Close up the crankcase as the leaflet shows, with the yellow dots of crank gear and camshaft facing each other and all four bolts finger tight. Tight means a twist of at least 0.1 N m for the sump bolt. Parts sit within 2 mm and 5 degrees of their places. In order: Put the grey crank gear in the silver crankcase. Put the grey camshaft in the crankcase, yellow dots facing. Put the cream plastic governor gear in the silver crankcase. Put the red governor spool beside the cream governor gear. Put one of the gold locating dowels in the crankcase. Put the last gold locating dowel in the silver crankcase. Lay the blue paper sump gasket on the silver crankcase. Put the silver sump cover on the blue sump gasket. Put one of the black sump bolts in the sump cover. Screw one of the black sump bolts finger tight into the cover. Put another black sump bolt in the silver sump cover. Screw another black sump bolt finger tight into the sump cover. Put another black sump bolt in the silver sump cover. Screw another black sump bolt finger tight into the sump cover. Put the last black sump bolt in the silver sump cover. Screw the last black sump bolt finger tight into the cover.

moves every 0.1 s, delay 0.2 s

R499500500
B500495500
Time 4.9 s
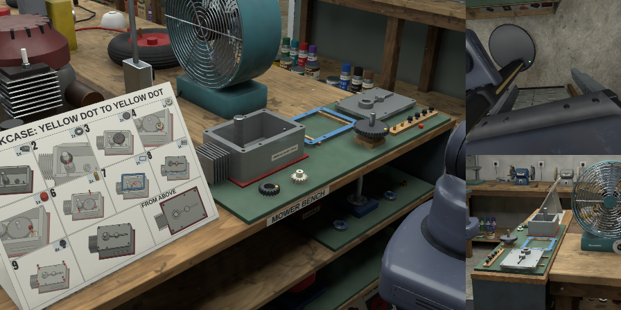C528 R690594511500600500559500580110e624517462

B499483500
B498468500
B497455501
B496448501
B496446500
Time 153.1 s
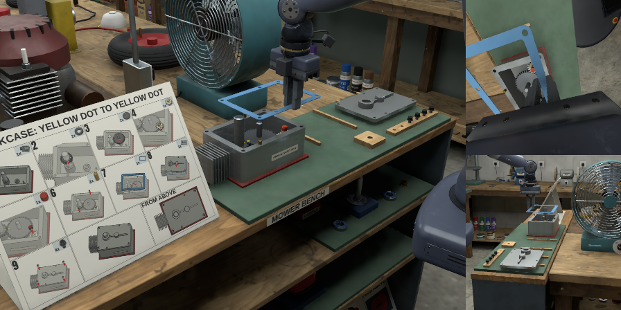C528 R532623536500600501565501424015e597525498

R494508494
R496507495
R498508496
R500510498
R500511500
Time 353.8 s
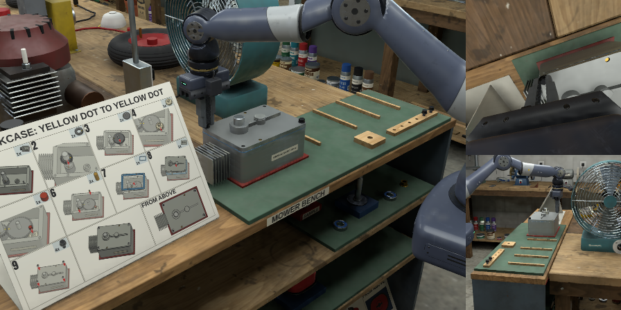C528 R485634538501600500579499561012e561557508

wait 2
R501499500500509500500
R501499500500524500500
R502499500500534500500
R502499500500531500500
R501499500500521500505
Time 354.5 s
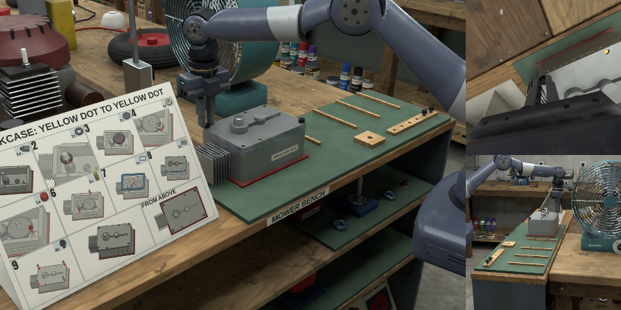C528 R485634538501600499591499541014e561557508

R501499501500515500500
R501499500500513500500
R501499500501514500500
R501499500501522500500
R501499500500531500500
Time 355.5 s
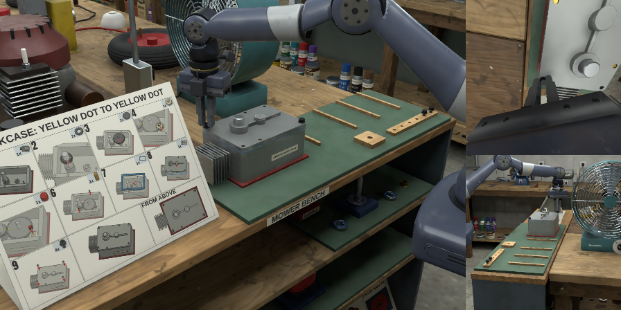C528 R485634539501600499585498448014e561558508

R502499500501537500500
R501499500500537499500
R501499500500537499500
R501500500501528500500
R502500500501513500505
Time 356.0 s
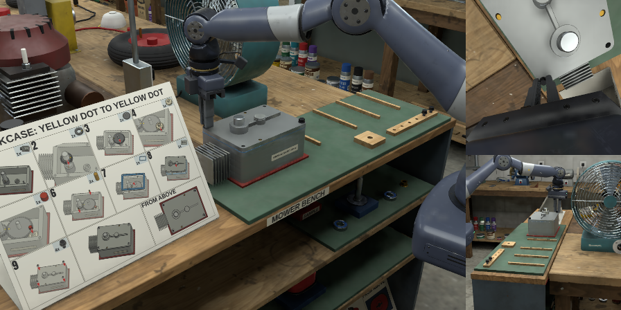C528 R485634538502600498531498405013e561558508

R502499500500504500500
hold
hold
hold
hold
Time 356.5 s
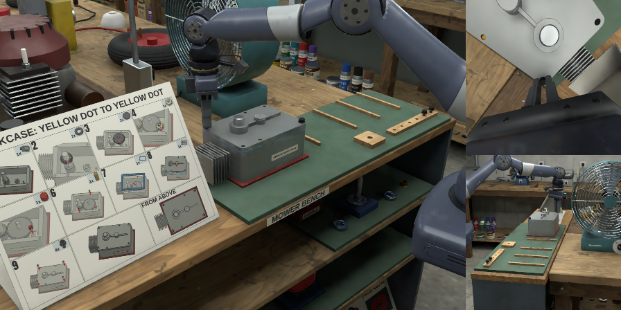C528 R485634538502600499513499401012e561557508

R501499500500500500515
R501499500500500500509
hold
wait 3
R502499500500487500500
R502499500500463501500
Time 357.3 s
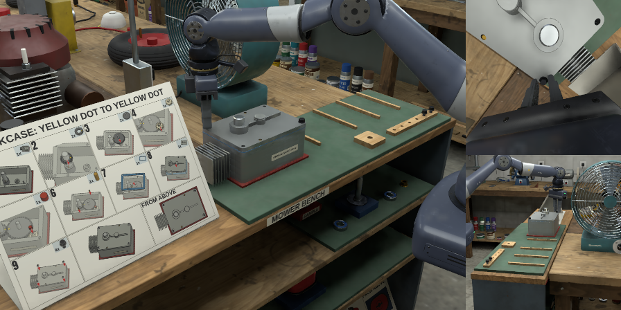C528 R485634538502600499513499401021e561557508

R501499500499446501500
R500499500499441501500
R501499500499441501500
R501499500499440501500
R501499500500441501500
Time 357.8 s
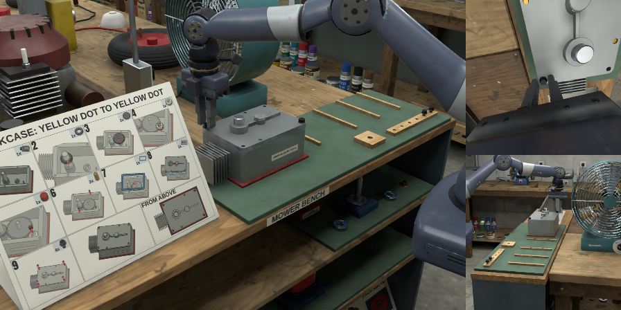C528 R485634538501600499587498450021e561557508

R501499500500440501500
R502499500499440501500
R501499500499440501500
R501499500499441501500
R501499500500441501500
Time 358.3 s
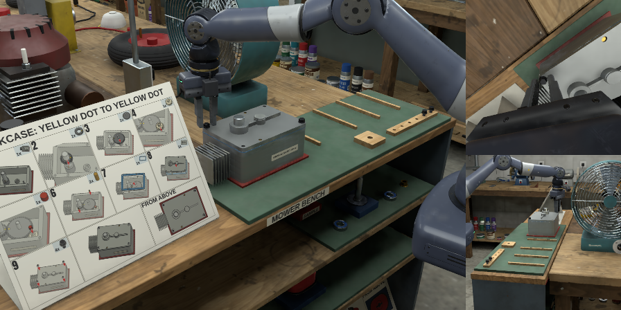C528 R485634538501600499582500557021e562557508

R501499501500440501500
R501499500500440501500
R502499500500454500500
R502499500500477500500
hold
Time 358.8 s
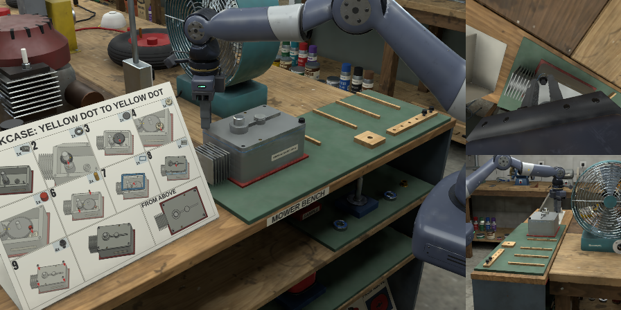C528 R485634538500600499492501600021e562557508

R501499500
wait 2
R501499500500500500495
hold
R501499500500500500495
hold
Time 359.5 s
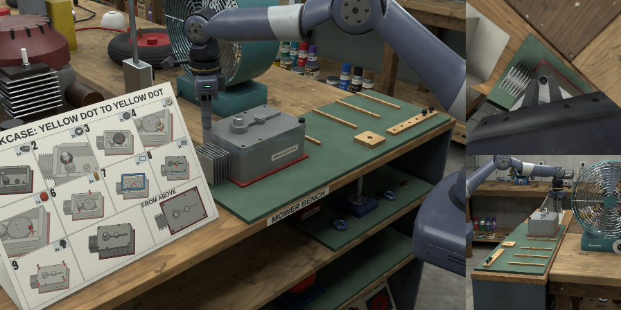C528 R485634538500600499487501599016e561557508

R501499500500500500496
hold
hold
R501499500500500500505
hold
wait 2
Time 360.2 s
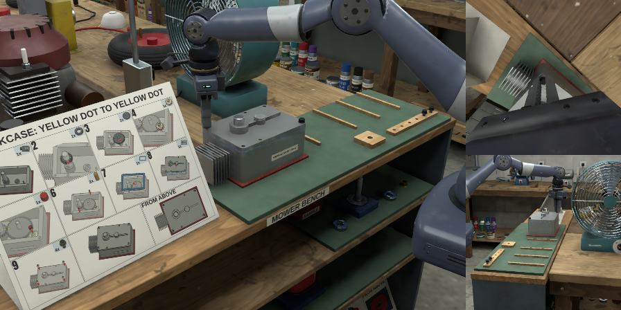C528 R485634538501600499487501599012e561557508

R501499500500509500500
R501499500500525500500
R502499500500537500500
R502499500500534500500
R502499500500524500505
R501499500500516500500
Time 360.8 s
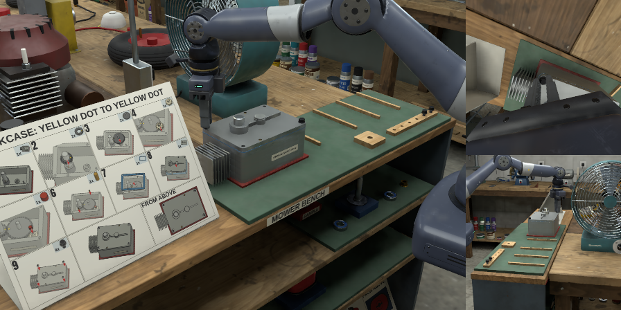C528 R485634538501600499530501595014e561557508

R501499500500513500500
R501499500500515500500
R501499500500524500500
R502500500501534500500
R502500500501538500500
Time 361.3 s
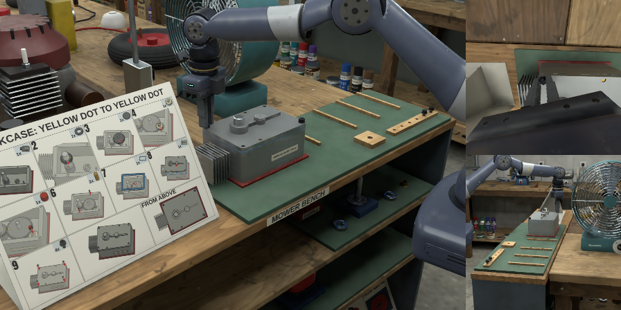C528 R485634538501600499561501580014e561557508

R502499500500539499505
R501499500500540499500
R501499501500538500500
R502499500500529500505
R502499500500519500500
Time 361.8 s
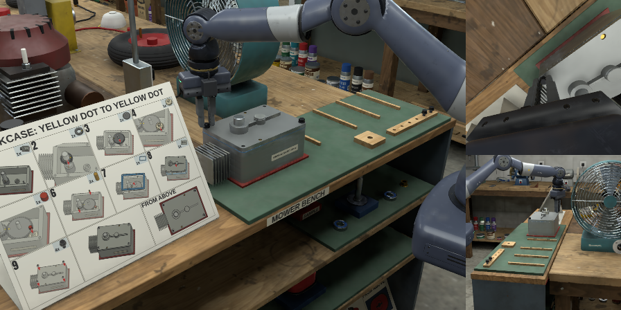C528 R485634538501600499598499520014e561557508

R501499500501514500500
R501499500501513500500
R501499500500519500500
R501499500500529500500
R501499500500537499500
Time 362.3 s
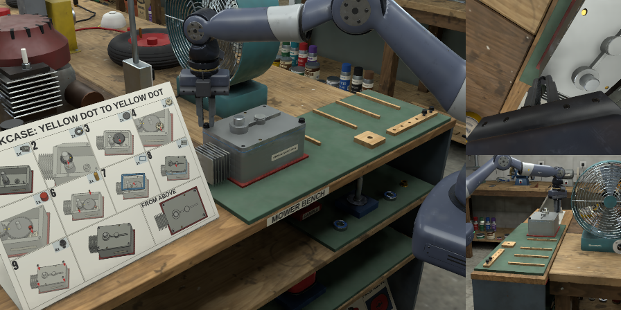C528 R485634538501600499599499486013e561557508

R501499500500540499505
R501500500501539500500
R502500500501540500500
R502499500500534500500
R502499500500523500505
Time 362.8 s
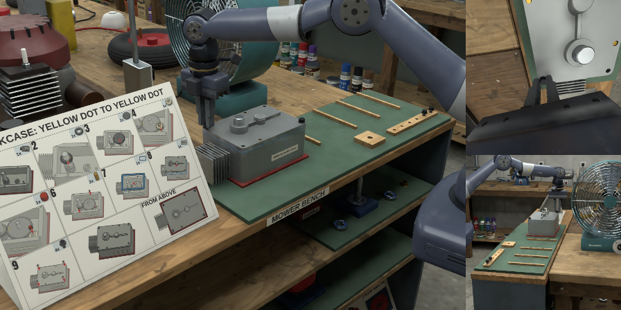C528 R485634538501600499565499424014e561557508

R501499500500516500500
R501499499500513500500
R501499500500515500500
R501499500500524499500
R502499500500525499505
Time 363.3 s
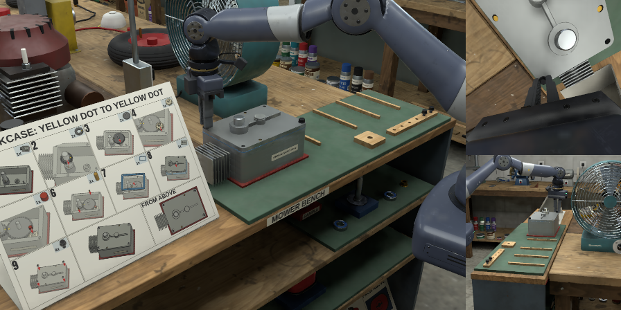C528 R485634538501600499535499406013e561557508

R502499500500513500500
R502499500500504500505
hold
R502499500500500500500
hold
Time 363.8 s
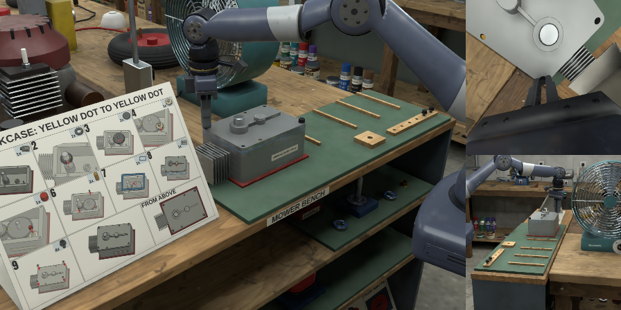C528 R485634538502600499512498401012e561557508

hold
R502499500500500500514
R502499500500500500509
R501499500
hold
hold
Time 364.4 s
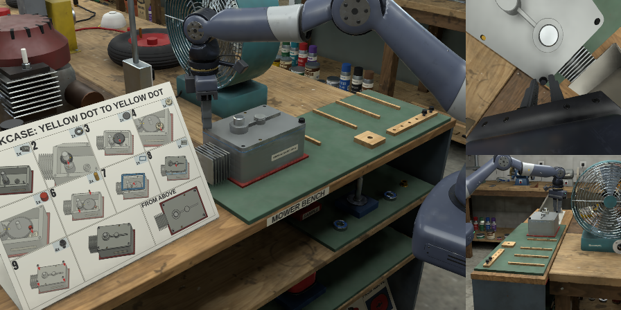C528 R485634538502600499512499401021e561557508

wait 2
R501499500500492500500
R501499500500484500500
R502499500500481500500
R502499500500481501500
R502499500500481501500
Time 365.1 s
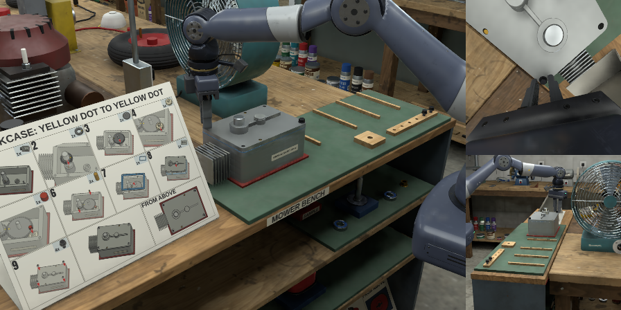C528 R485634538502600499527498404021e561558508

R501499500500481500500
R501500500500482500500
R501500499500482500500
R501499500500482501500
R501499500500482501500
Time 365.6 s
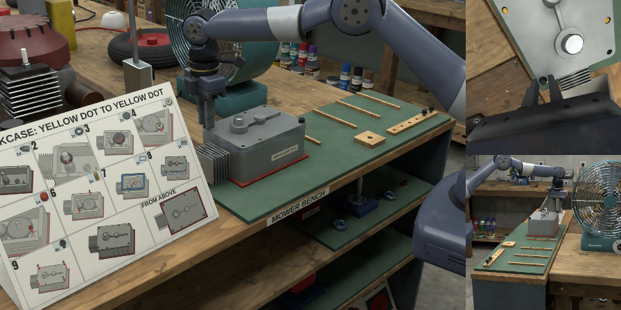C528 R485634538502600500559499419021e561557508

R501499500500482500500
R501499500500481500500
R501499500500481500500
R501499500500482500500
R501499500500482500500
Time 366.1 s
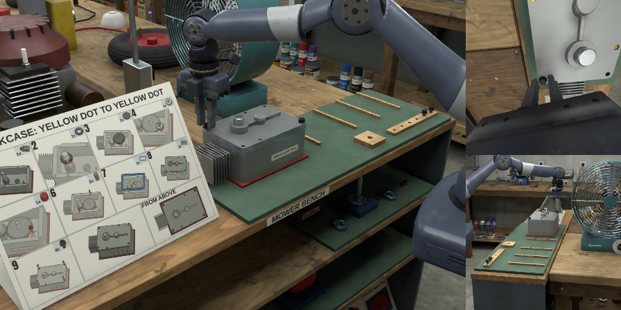C528 R485634538501600500583499445021e561557508

R502499500500481501500
R502499500500481501500
R501499500500482500500
R501499500500482500500
R501499500500482500500
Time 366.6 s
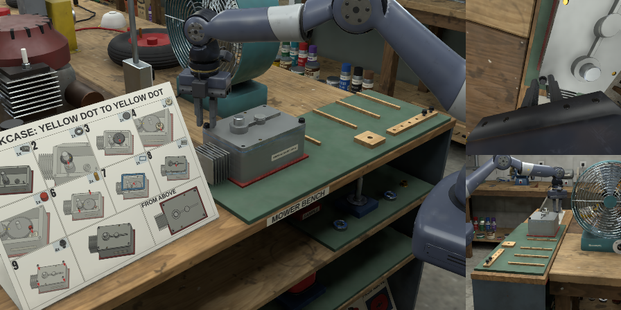C528 R485634538501600501597500477021e561557507

R501499500500481500500
R501500500500482500500
R502499500499482500500
R502499500499482500500
R501499501500482501500
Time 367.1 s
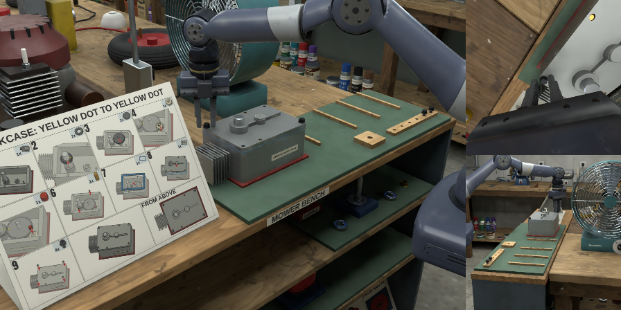C528 R485634538501600501599499512021e561557507

R501499500500481501500
R501499500500481500500
R501499500500482500500
R501499500500482500500
R502499500500483501500
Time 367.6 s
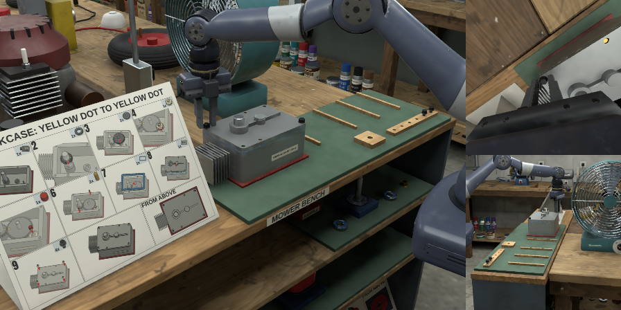C528 R485634538500600500589500546021e562557507

R501500500500489501500
R501499500
hold
hold
hold
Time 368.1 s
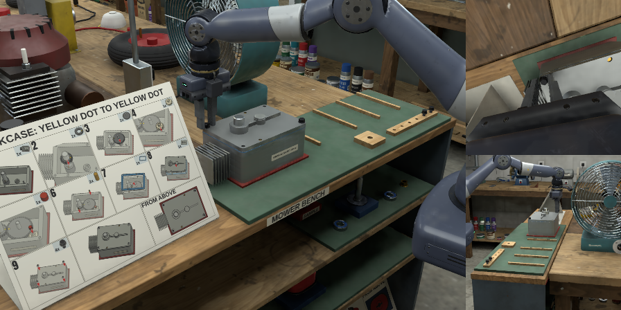C528 R485634538499600500578500563021e562556507

hold
hold
R502499501
R502499501500500500479
hold
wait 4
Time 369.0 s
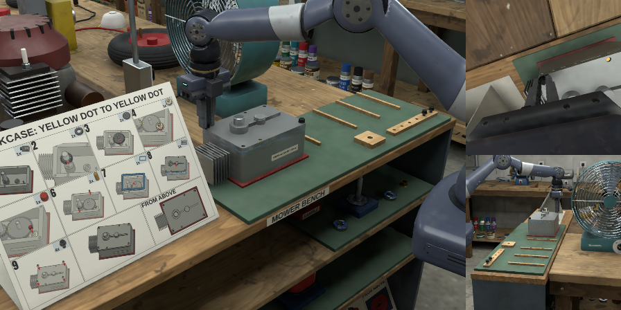C528 R485634538499600500578500563012e562556508

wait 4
R501500500500503500500
R501499500500506500500
R501500500500507500500
R501500500500507500500
R501500500500506500500
R501499500500504500500
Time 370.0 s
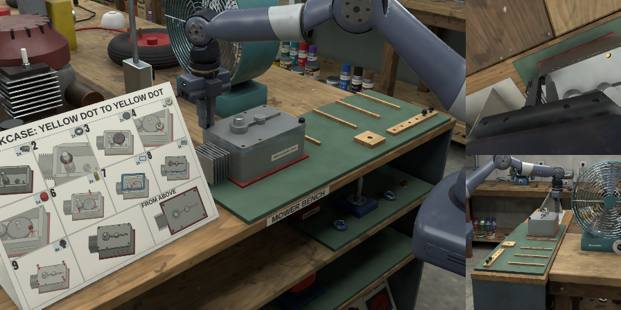C528 R485634538500600500583500556012e562556508

R501499500500503500500
R501499500500503501500
R501499500500503501500
R501499500500503500500
hold
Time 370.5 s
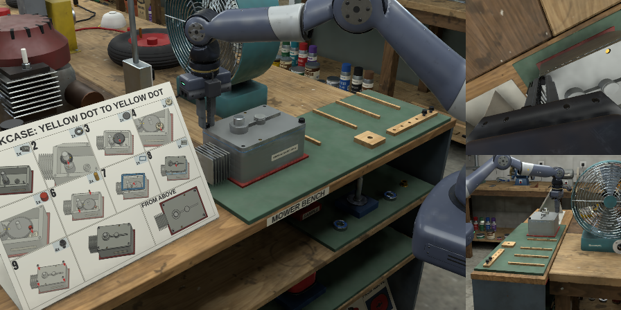C528 R485634538500600500586500552012e562556508

hold
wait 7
R501499500500504500500
R501499500500507500500
R501499500500508501500
R501499500500507501500
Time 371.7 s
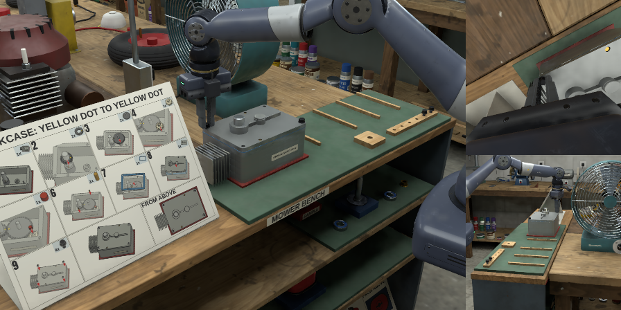C528 R485634538500600500588500548012e562557508

hold
R501499500500502500500
hold
hold
hold
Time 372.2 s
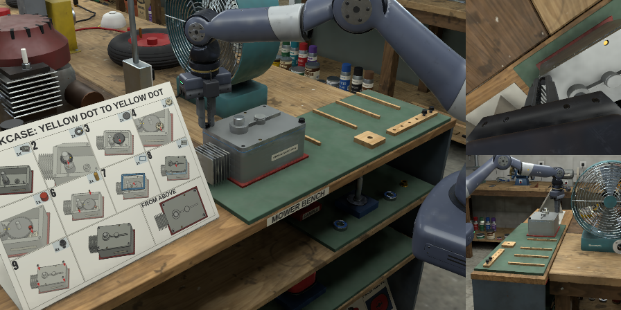C528 R485634538500600500591500541012e562556508

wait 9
R501499500500506500500
R501500500500510500500
R501499500500512500500
R501499500500512500500
R501499499500509500500
R501499499500506501500
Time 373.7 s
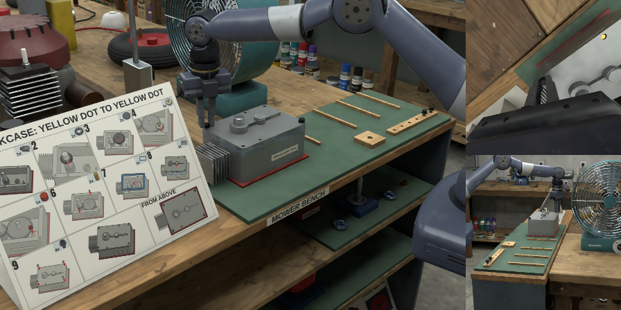C528 R485634538500600500596500528013e562557508

R501499499500505501500
R501499499500505500500
R501499499500504500500
R501499499500505500500
R501499500500507500500
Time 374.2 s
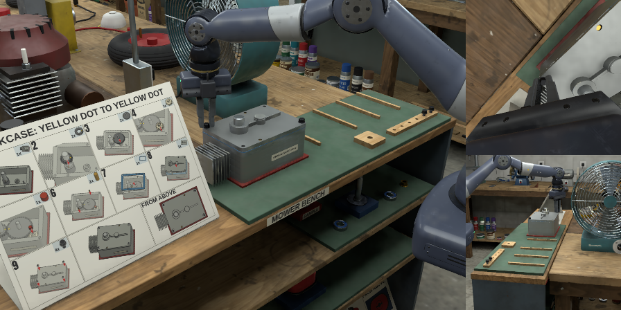C528 R485634538500600501598500518013e562556507

R501499500499510500500
R501499500499512501500
R501499500500512501500
R501499500500512500500
R501499500500511500500
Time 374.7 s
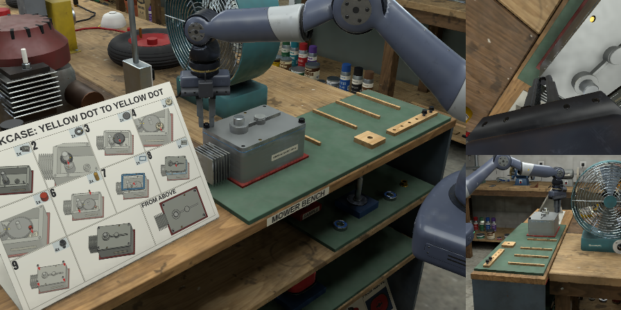C528 R485634538500600500600500502014e562556508

R501499500500507500500
hold
hold
hold
hold
